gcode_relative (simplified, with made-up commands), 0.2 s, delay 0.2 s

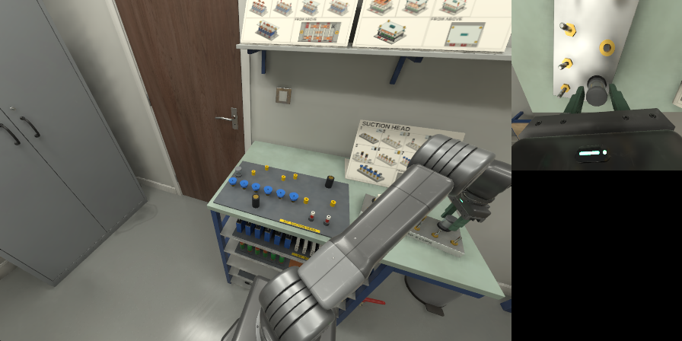R 568 -491 946, 0 0 -100, 100 9 0, 46. Base. Camera -88 28 1533, 73 28 -63, 36 -93 0

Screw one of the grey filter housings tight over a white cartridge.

G91 G1 X-0.7 Y-0.4 Z-0.3 A0.0 B0.0 C0.0 S25.4
